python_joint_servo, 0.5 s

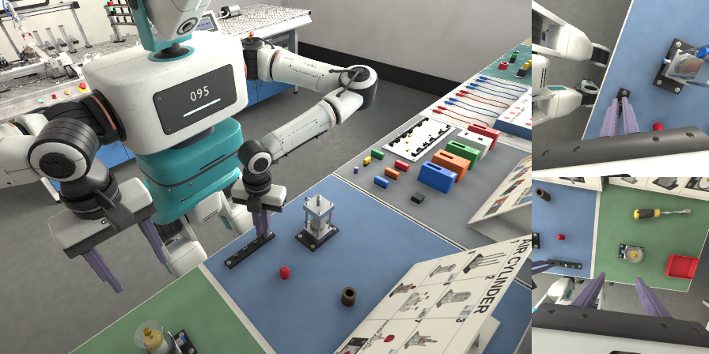R joints 139 73 -121 134 -69 92 63, 304 -288 233, 0 0 -100, -8 -100 0, 71. L joints 86 15 -108 121 -104 76 44, 281 24 33, 0 0 -100, 90 43 0, 9. Torso joints 333. Base. Camera 696 -318 684, -57 51 -65, 71 70 -7
right.servo_j([2.424, 1.268, -2.114, 2.338, -1.209, 1.613, 1.094])
right.gripper.move(0.071)
left.servo_j([1.498, 0.268, -1.884, 2.113, -1.807, 1.327, 0.763])
left.gripper.move(0.009)
torso.move(0.333)
base.move(0.000, 0.000, 0.000)

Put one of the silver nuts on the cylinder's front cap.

right.servo_j([2.421, 1.269, -2.116, 2.340, -1.213, 1.611, 1.095])
left.servo_j([1.579, 0.289, -1.795, 2.160, -1.689, 1.382, 0.951])
left.gripper.move(0.000)
torso.move(0.334)
